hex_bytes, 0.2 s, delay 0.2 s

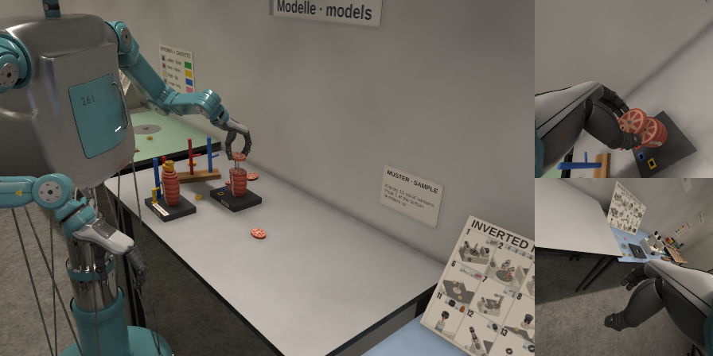R -301 574 777, 1 100 0, 97 -1 -24, 65, tips 15 7 125, 21 87 126, 4 87 125. L -96 564 1465, 1 100 0, -78 1 -63, 46, tips 15 -12 125, 21 -72 126, 4 -73 125. Base. Camera 750, 0 41 91, 100 0 0

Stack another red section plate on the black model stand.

80080080080080080051A8008008008008008008008008007F880A815800800800AD4800800800800800800800800800800800800
